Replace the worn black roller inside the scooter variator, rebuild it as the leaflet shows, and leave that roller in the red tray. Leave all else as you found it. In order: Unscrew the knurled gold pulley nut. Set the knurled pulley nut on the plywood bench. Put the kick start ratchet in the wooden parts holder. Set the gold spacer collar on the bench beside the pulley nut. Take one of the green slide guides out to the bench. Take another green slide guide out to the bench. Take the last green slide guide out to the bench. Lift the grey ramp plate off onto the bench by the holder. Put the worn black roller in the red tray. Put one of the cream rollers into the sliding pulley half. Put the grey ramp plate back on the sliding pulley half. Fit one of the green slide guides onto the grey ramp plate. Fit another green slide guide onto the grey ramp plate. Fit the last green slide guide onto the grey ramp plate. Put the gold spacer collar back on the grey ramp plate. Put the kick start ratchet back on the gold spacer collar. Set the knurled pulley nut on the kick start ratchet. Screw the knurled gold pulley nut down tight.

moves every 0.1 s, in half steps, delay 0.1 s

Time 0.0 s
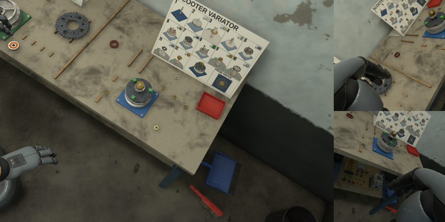C565 R438728298500600500583500556096t517487622i529606624m506607625r482607621e372620237 L396704393500600500417500444096t517513622i529394623m506393625r482393621e305674435

hold
B500500498
B501500491
B502500481
B503500471
B503500463
R500500496 L502500496 B504500456
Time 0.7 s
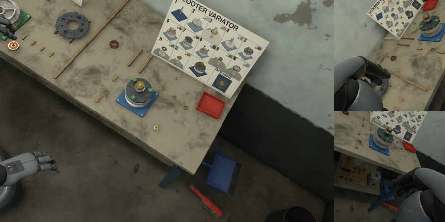C565 R438728292500600500586500552096t517487622i529606624m506607625r482607621e369620234 L401704388500600500414500448096t517513622i529394623m506393625r482393621e311674435

B505500448
B505500441
B506500435
R500500498 B506500430
B507499425
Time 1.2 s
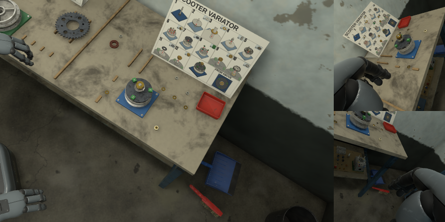C565 R434728265500600500594500534096t517487622i529606624m506607625r482607621e355620222 L417704367500600500406500466096t517513622i529394623m506393625r482393621e339674430

R498500498 L500500498 B507499421
B508499419
B508499418
B508499417
R500500500 B507499417
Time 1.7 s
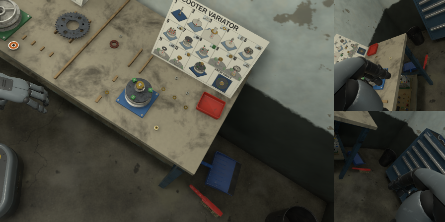C565 R419728228500600500600500505096t517487622i529606623m506607625r482607621e331620211 L433704331500600500400500495096t517513622i529394623m506393625r482393621e377674414

B507499419
L498498500 B507499422
B507499425
B507499430
B506499436
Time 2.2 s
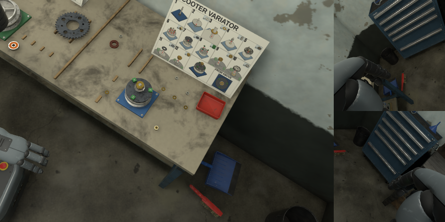C565 R394728196500600500597500475096t517487622i529606624m506607625r482607621e305621206 L437704290500600500403500525096t517513622i529394623m506393625r482393621e408674387

B505499442
B504499448
R500498502 B504499455
L500500502 B504500464
R502500502 B503500473
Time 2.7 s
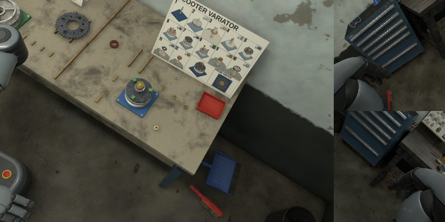C565 R371728180500600500589500455096t517487622i529606623m506607625r482607621e286621208 L433704262500600500411500545096t517513622i529394623m506393625r482393621e425674363

L502500502 B501500481
R502500502 B500500489
L500498506 B502500497
B509500500
R504500500 B519500501
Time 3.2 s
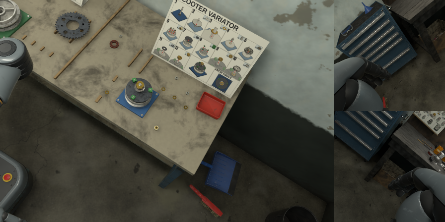C565 R363728176500600500586500449096t517487622i529606624m506607625r482607621e281621209 L431704255500600500414500551096t517513622i529394623m506393625r482393621e429674355

B529500502
B538500503
B546500503
L502502498 B553500502
B559500502
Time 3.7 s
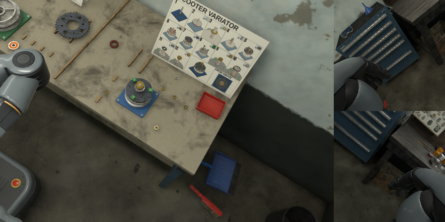C565 R378728167500600500586500449096t517487622i529606623m506607625r482607621e295620201 L446704246500600500414500551096t517513622i529394623m506393625r482393621e444674347

B564500502
B567500501
B568500501
B568500500
B567500500
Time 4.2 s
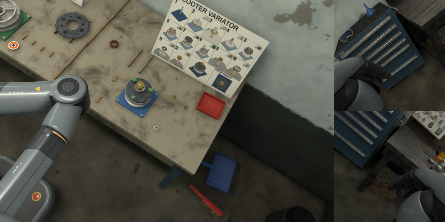C565 R409728150500600500586500450096t517487622i529606623m506607625r482607621e325620183 L476704229500600500414500550096t517513622i529394623m506393625r482393621e474674330

B564500500
B560500501
B554500500
B547500500
B539500500
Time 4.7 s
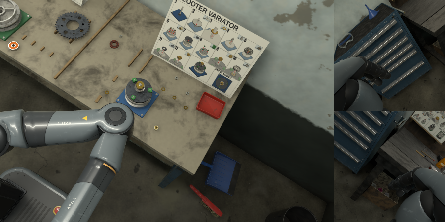C565 R438728133500600500586500450096t517487622i529606623m506607625r482607621e355620166 L505705212500600500414500550096t517513622i529394623m506393625r482393621e503674313

B530500500
B520500500
B510500500
B503500501
B501500505
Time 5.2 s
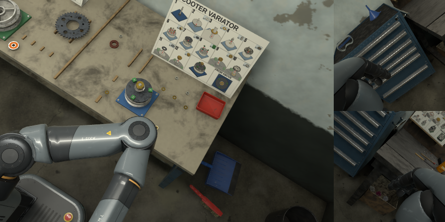C565 R451729126500600500587500450096t517487622i529606623m506607625r482607621e367620159 L518705205500600500413500550096t517513622i529394623m506393625r482393621e515674306

B502500513
B503500521
L506502500 B505500528
B506500535
B507500542
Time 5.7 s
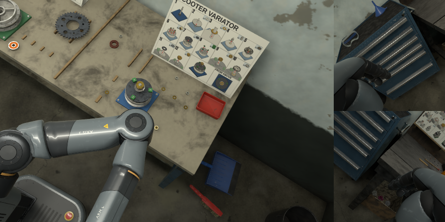C565 R459728128500600500589500455096t517487622i529606623m506607625r482607621e374620157 L522704211500600500411500545096t517513622i529394623m506393625r482393621e513674312

R500498502 B509500548
L500500502 B510501552
B510501558
B511501564
R502500502 B513501568
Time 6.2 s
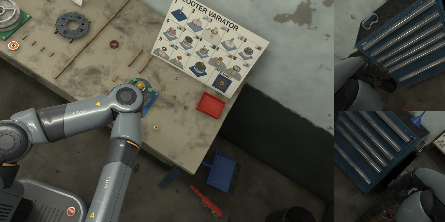C565 R486728140500600500596500472096t517487622i529606623m506607625r482607621e397620152 L532704233500600500404500528096t517513622i529394623m506393625r482393621e506674331

L500500504 B513501572
B514501576
B514501579
B515501582
B515501584
